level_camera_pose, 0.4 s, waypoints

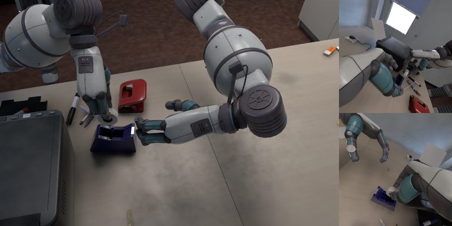R -161 592 497, 10 99 0, 1 0 -100, 5, tips 22 39 153, 24 74 155, 9 56 79. L -27 556 449, -57 53 63, 74 -1 67, 70, tips 21 -12 154, 34 -103 155, 9 -103 155. Camera 764, 0 77 64, 100 -1 0
R460648374510599500501500400005t500500500i500500500m500500500 L493639362443553563574499567070t500500500i500500500m500500500

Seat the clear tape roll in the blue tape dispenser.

R460658374511599500501500400000t502512497i502489496 L493639362444553563574499567071
